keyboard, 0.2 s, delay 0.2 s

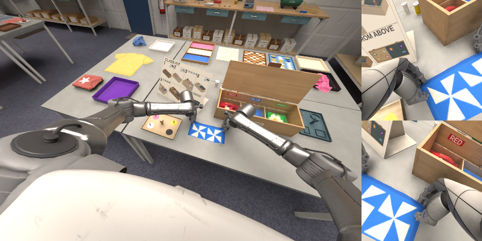R 297 715 435, -28 91 -32, 29 39 87, 24, tips 15 30 134, 25 71 136, 6 71 135, -12 71 132. L 89 715 503, 5 90 -42, -29 -39 -87, 24, tips 15 -31 134, 25 -71 135, 6 -71 135, -11 -72 132. Base. Head 20 54. Camera 743, 0 82 58, 100 0 0

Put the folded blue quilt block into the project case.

R> d1 r2 w3 i1 L> d1 r1 w2 i1
